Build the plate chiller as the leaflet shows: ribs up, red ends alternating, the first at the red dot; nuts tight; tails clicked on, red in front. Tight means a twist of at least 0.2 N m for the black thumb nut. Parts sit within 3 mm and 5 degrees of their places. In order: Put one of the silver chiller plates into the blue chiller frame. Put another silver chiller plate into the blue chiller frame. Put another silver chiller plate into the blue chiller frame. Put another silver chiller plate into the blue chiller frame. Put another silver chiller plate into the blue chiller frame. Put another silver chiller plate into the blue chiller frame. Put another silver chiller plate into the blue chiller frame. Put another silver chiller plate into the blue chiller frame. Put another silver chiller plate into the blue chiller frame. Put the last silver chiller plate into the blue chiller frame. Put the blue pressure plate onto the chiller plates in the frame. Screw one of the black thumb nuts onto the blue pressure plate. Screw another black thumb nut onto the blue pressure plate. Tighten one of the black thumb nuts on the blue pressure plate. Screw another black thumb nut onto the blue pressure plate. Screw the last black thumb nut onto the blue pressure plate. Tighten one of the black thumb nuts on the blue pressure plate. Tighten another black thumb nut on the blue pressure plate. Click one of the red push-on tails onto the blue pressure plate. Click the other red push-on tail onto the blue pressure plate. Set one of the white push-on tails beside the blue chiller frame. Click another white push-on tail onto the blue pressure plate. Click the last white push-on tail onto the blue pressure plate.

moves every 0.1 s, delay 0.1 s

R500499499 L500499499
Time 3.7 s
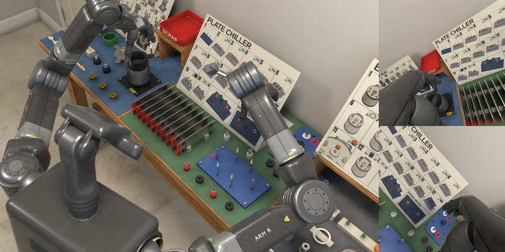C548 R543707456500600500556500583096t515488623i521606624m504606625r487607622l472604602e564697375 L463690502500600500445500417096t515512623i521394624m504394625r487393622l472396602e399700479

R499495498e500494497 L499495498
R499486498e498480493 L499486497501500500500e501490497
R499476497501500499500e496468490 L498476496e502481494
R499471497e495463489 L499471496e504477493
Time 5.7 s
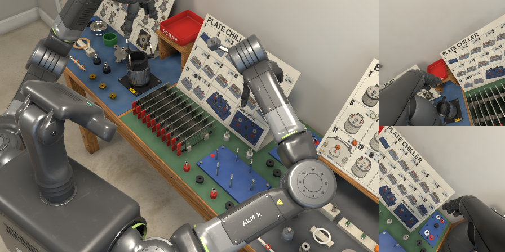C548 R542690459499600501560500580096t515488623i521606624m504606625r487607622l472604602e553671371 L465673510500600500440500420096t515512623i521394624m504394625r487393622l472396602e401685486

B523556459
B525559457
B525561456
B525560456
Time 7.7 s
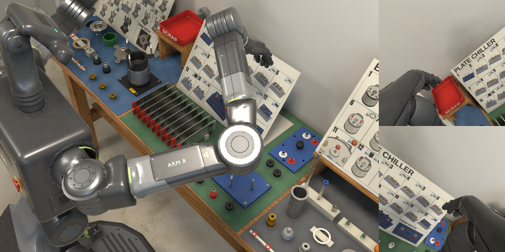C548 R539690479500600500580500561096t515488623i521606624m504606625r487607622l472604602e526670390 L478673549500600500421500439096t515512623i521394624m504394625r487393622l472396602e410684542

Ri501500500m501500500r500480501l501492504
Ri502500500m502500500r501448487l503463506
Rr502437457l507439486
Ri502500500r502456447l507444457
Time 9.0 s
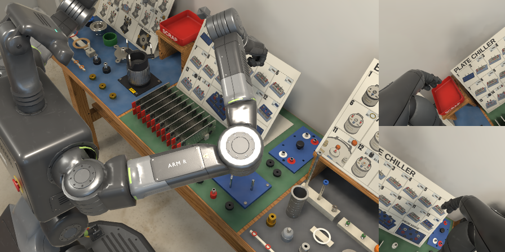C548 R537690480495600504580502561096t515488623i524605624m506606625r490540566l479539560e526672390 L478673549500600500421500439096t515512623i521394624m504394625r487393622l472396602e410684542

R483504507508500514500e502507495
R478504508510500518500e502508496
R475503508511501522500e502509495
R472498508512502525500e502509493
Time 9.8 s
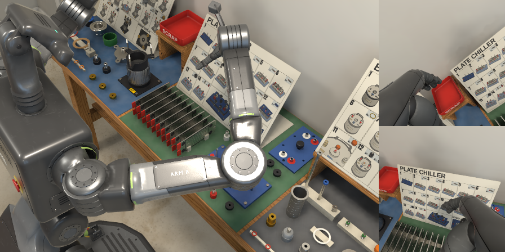C548 R515690489439572533572533561096t515488623i524605624m506606625r490540566l479539560e528680383 L478673549500600500421500439096t515512623i521394624m504394625r487393622l472396602e410684542

R472473502511507542500e502516489
R477467500510508546500e501517488
R485460498509509549500e500516485
R493457495508509552500e500517484
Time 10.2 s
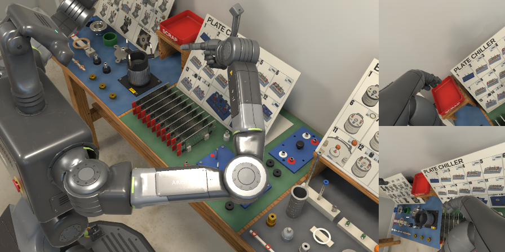C548 R504676490415518549549562562096t515488623i524605624m506606625r490540566l479539560e529686378 L478673549500600500421500439096t515512623i521394624m504394625r487393622l472396602e410684542

R503457492505509555500e500518484
R513455490504508558500e499518484
R524457487502507560500e498517483
R534463485501506562500e497517482
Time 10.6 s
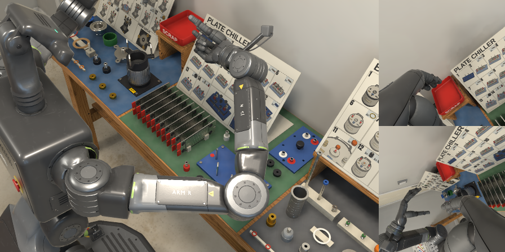C548 R507656488435452559499577563096t515488623i524605624m506606625r490540566l479539560e528692371 L478673549500600500421500439096t515512623i521394624m504394625r487393622l472396602e410684542

R542470483499505563500e496517480
R549479482498504563500e496515481
R554490481498503565500e495515481
R556501481498502565500e494515481
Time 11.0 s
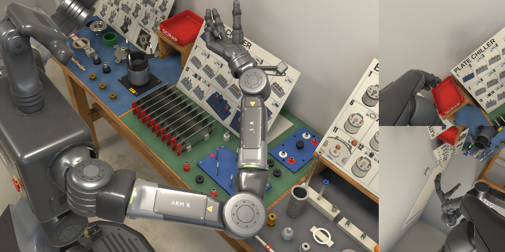C548 R528644481501422563442551564096t515488623i524605624m506606625r490540566l479539560e527698363 L478673549500600500421500439096t515512623i521394624m504394625r487393622l472396602e410685542

R554512481498500564500e494513482
R549522482497500563500e494509482
R539528486495500559500e495501483
R527529491493501553500e497490484
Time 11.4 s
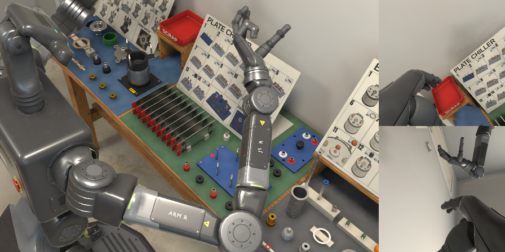C548 R552652474562456565424488564096t515488623i524605624m506606625r490540566l479539560e524701355 L478673549500600500421500439096t515512623i521394624m504394625r487393622l472396602e410684542

R517533493490503548500e498482485
R509540493487505545500
R505549490486507545500
R501559490485508544500
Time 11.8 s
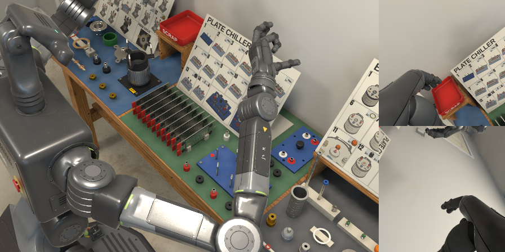C548 R560670471576516563450452572096t515488623i524605624m506606625r490540566l479539560e523695349 L478673549500600500421500439096t515512623i521394624m504394625r487393622l472396602e410684542

R496562490485509540500
R489562490484508537500e500507502
R484558488484508534500e500511503
R480553486484508531500e500510503
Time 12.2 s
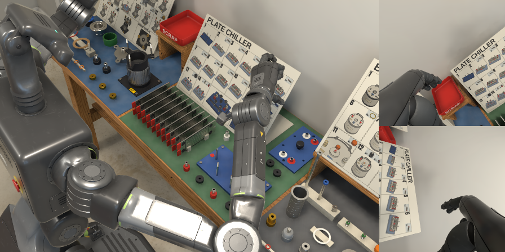C548 R557698466558568546488451587096t515488623i524605624m506606625r490540566l479539560e523697348 L478673549500600500421500439096t515512623i521394624m504394625r487393622l472396602e410685542

R477546484485507527500e499509501
R475542483485506525500e499508501
R476535483486506522500e500507503
R477530483487505520500e500507502
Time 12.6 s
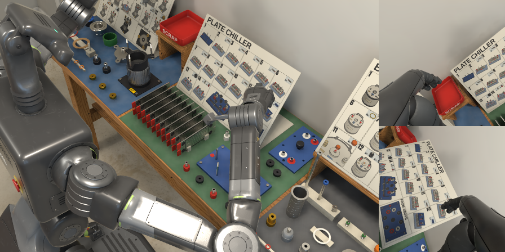C548 R547718458530592524513471595096t515488623i524605624m506606625r490540566l479539560e522700349 L478673549500600500421500439096t515512623i521394624m504394625r487393622l472396602e410684542

R478525484488504517500e499507500
R480520485489503514500e499505501
R482515487491503511500e499505501
R485511489493502509500
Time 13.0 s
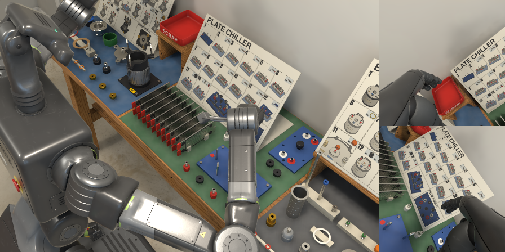C548 R538729451508599507523491597096t515488623i524605624m506606625r490540566l479539560e522703349 L478673549500600500421500439096t515512623i521394624m504394625r487393622l472396602e410684542

R489508492494501507500
R493504495496501504500
R496501497
hold
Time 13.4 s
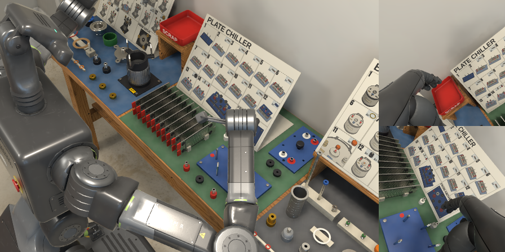C548 R533732448500600500525500597096t515488623i524605624m506606625r490540566l479539560e522703349 L478673549500600500421500439096t515512623i521394624m504394625r487393622l472396602e410684542

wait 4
R499498500
hold
hold
hold
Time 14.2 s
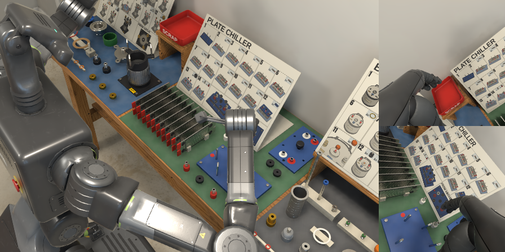C548 R533732448500600500525500597096t515488623i524605624m506606625r490540566l479539560e522703349 L478673549500600500421500439096t515512623i521394624m504394625r487393622l472396602e410684542

hold
Li501500500r500508501l500501501
Li502500500m501500500r500538496l502520507
Lm502500500r502563471l505552499
Li502500500r502555450l507563472
Lr502529451l505543452
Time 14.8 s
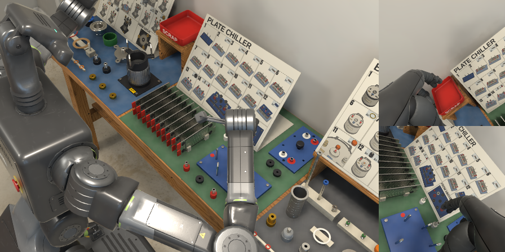C548 R533732448500600500525500597096t515488623i524605624m506606625r490540566l479539560e522703349 L478673549500600500421500439096t515512623i523395624m506394625r489454596l476446602e410684542

Lr501506471
Ll500500481
Lr501499497
Rt500505501i500491501m500494500 L499499495500502500500t500495501i500508501m500506500l501500498
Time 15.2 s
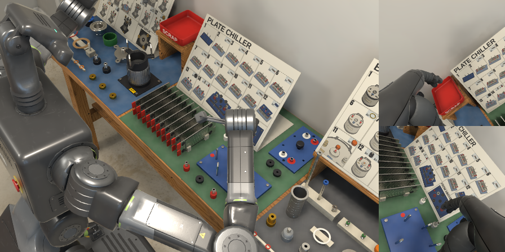C548 R533732448500600500525500597096t515488623i524605624m506606625r490540566l479539560e522703349 L478673549500600500421500439096t515512623i524395624m506394625r490460567l478461561e410684542

R498499499t500511501i500486501m500489500 L501500487501506500500t500489501i500514501m500511500e495497502
Rt500511501i500486500m500488500 L503500478501511500500t500489501i500514501m500512500r500500499e492494503
Rt500513500i500490500m500488500 L503499471502516500500t500487500i500511500m500512500e491491503
Rt500505500i500495500m500495500 L504499466502518499500t500488500i500511500m500512500e490491503
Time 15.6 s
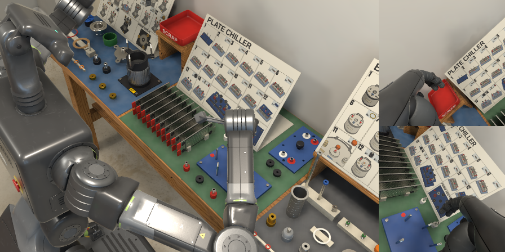C548 R533732448500600500525500597076t515500624i524590625m506593625r490540566l479539560e522703349 L480673541500600502413501451077t515500624i524410626m506407625r490460566l479461560e408682543

Rt500506500m500495500 L505500464501519499500t500487500i500511500m500512500e492489502
Rt500504500i500498500m500498500l500500499 L505500464501519500500t500487500i500511500m500512500e494488501
Rt500511500i500495500m500495500r500500498l500501498 L505499463501519500500t500488500i500512500m500512500e496488500
Rt500502500i500499500m500499500r500499500l501500500 L506499462501519500500t500490500i500512500m500512500e503492498
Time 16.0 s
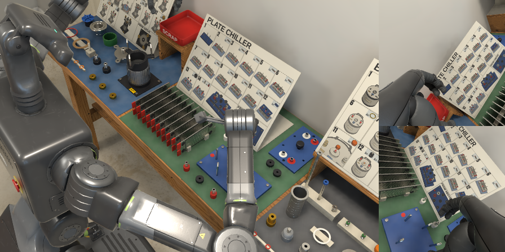C548 R533732448500600500525500597065t515507624i524586625m506588625r490540566l478539559e522703349 L482673526501600505403502476047t515484624i524424626m506422625r490460566l479461560e405677544

Rt500499500i500502500m501499500 L506499462501520499500t500491500i500513500m500512500e511499496
Ri500503500r500500501l500500501 L506502462502520499500t500491500i500506500m500512500
L506508463502519500500t500490500i500506500m500505500
L506514463502519500500t500491500i500504500m500505500
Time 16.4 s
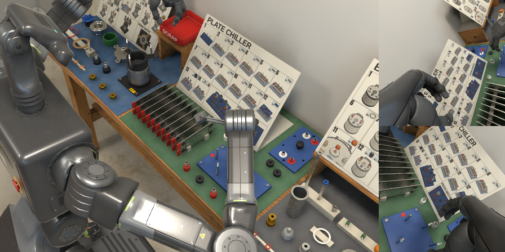C548 R533732448500600500525500597066t515507624i524587625m507587625r490540566l479539560e522703349 L485675511503600507400503505023t515474624i524435626m506435625r490460566l479461560e410678542

L506519464501519500500t500497499i499505499m500503499l500500499
L505525465501519500500t501487496i499510497m500510497r500500498l500500498
L505533466501518499500t500500499i500501500m500501500r499500500l500500499
L504539467502518499500t501490498i500504499m500503499r500500499l500500499
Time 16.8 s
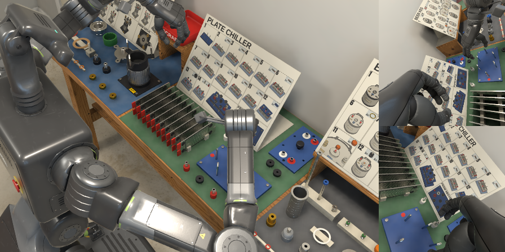C548 R533732448500600500525500597066t515507624i524587625m507587625r490540566l478539560e522703349 L488686496505600508405503531006t516463622i523444624m506442624r490460565l479461559e416685540

L503541470501516500500t499505502i501495501m500497501r500500501l500500501
L503544472501515500500t500500501i500500499m500501500
L503547474501514500500t499505502i500496501m500498501r500500501e506535493
L503548475501513499500t500503501
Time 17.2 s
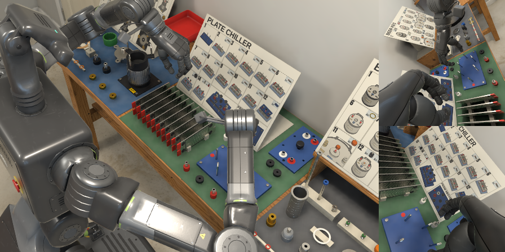C548 R533732448500600500525500597066t515507624i524587625m507587625r490540566l478539560e522703349 L490704484507599509414502552010t515465624i524441624m506440625r490460566l479461560e418697537

L502549476501512500500
L502548476501512500500
L502549476501513500500
L502545478501512499500
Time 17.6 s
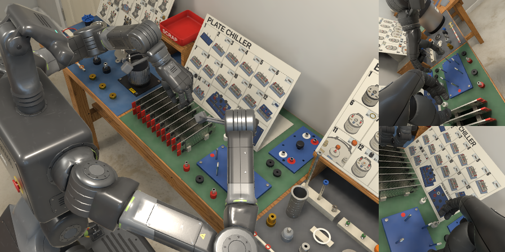C548 R533732448500600500525500597066t515507624i524587625m507587625r490540566l478539560e522703349 L492725474509599509425500566014t515468624i523439625m506439625r490460566l479461560e420710534

L501540481501510499500
L501532486500508499500
L500526490500506500500
L499525494500503500500
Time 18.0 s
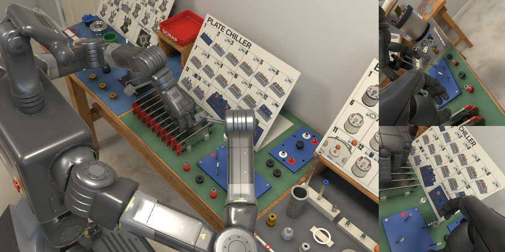C548 R533732447500600500525500597066t515507624i524587625m507587625r490540566l478539560e522703349 L493739467510599509434500575014t515468624i523439625m506439625r490460566l479461560e419719530

L499527497
L499525499
L498518500
L498510500
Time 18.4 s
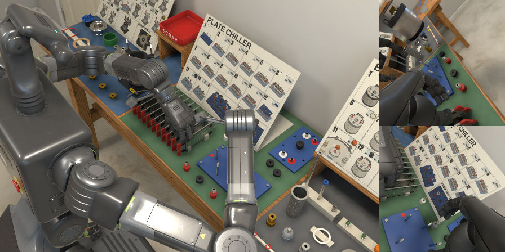C548 R533732448500600500525500597066t515507624i524587625m507587625r490540566l478539560e522703349 L493750466510599509434500576014t515468624i523439625m506439625r490460566l479461560e417724529

L498506500
L499503500
hold
hold
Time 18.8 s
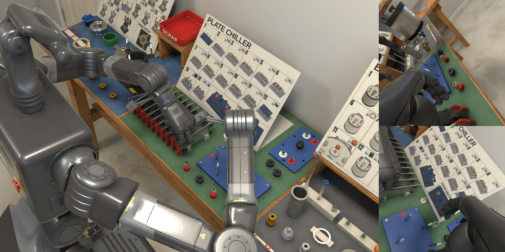C548 R533732448500600500525500597066t515507624i524587625m507587625r490540566l478539560e522703349 L493752466510599509434500575014t515468624i523439625m506439625r490460566l479461560e416725529

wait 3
R498498500 L498498501
L497498501
hold
hold
L499499500
